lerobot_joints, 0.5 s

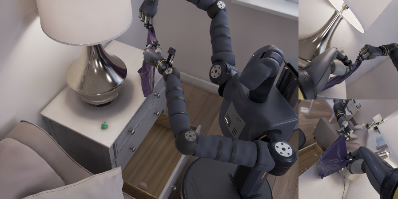R joints 34 120 -21 73 -28 94 102, 329 -568 1093, 20 -1 -98, 53 84 10, 0, tips 19 50 120, 28 57 126, 5 40 120, -10 42 56, -22 42 51. L joints 97 -20 -82 81 29 -24 147, 334 -433 1088, -44 -89 -14, -89 46 -8, 0, tips 14 -39 125, 24 -48 125, 6 -48 126, -10 -43 56, -22 -41 51. Torso joints 518. Camera 692 661 2007, -19 -63 -75, -96 28 1
{"right_j1.pos": 33.6, "right_j2.pos": 119.7, "right_j3.pos": -21.4, "right_j4.pos": 73.4, "right_j5.pos": -28.4, "right_j6.pos": 94.0, "right_j7.pos": 101.7, "right_grip.pos": 0, "right_thumb_x.pos": 18.9, "right_thumb_y.pos": 50.5, "right_thumb_z.pos": 120.4, "right_index_x.pos": 28.2, "right_index_y.pos": 57.1, "right_index_z.pos": 126.3, "right_middle_x.pos": 5.3, "right_middle_y.pos": 40.2, "right_middle_z.pos": 119.6, "right_ring_x.pos": -10.0, "right_ring_y.pos": 42.5, "right_ring_z.pos": 56.2, "right_little_x.pos": -21.8, "right_little_y.pos": 41.6, "right_little_z.pos": 51.1, "left_j1.pos": 96.6, "left_j2.pos": -19.8, "left_j3.pos": -82.3, "left_j4.pos": 81.0, "left_j5.pos": 28.6, "left_j6.pos": -23.8, "left_j7.pos": 147.5, "left_grip.pos": 0, "left_thumb_x.pos": 14.4, "left_thumb_y.pos": -38.9, "left_thumb_z.pos": 124.6, "left_index_x.pos": 23.9, "left_index_y.pos": -47.6, "left_index_z.pos": 124.9, "left_middle_x.pos": 6.2, "left_middle_y.pos": -48.4, "left_middle_z.pos": 125.9, "left_ring_x.pos": -9.9, "left_ring_y.pos": -43.0, "left_ring_z.pos": 55.8, "left_little_x.pos": -21.7, "left_little_y.pos": -41.4, "left_little_z.pos": 50.8, "t1.pos": 517.5}

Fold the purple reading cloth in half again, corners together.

{"right_j1.pos": 24.1, "right_j2.pos": 122.3, "right_j3.pos": -9.6, "right_j4.pos": 62.5, "right_j5.pos": -21.9, "right_j6.pos": 101.3, "right_j7.pos": 102.1, "right_grip.pos": 0, "right_thumb_x.pos": 19.9, "right_thumb_y.pos": 71.4, "right_thumb_z.pos": 108.6, "right_index_x.pos": 20.1, "right_index_y.pos": 36.4, "right_index_z.pos": 117.3, "right_middle_x.pos": 4.3, "right_middle_y.pos": 35.7, "right_middle_z.pos": 116.4, "right_ring_x.pos": -10.0, "right_ring_y.pos": 42.5, "right_ring_z.pos": 56.0, "right_little_x.pos": -21.4, "right_little_y.pos": 41.6, "right_little_z.pos": 51.1, "left_j1.pos": 106.2, "left_j2.pos": -18.4, "left_j3.pos": -81.7, "left_j4.pos": 78.6, "left_j5.pos": 37.4, "left_j6.pos": -20.4, "left_j7.pos": 148.5, "left_grip.pos": 0, "left_thumb_x.pos": 19.4, "left_thumb_y.pos": -73.9, "left_thumb_z.pos": 106.4, "left_index_x.pos": 17.9, "left_index_y.pos": -31.4, "left_index_z.pos": 116.8, "left_middle_x.pos": 4.2, "left_middle_y.pos": -30.9, "left_middle_z.pos": 114.4, "left_ring_x.pos": -10.0, "left_ring_y.pos": -43.3, "left_ring_z.pos": 55.6, "left_little_x.pos": -21.0, "left_little_y.pos": -40.6, "left_little_z.pos": 51.6, "t1.pos": 516.8}
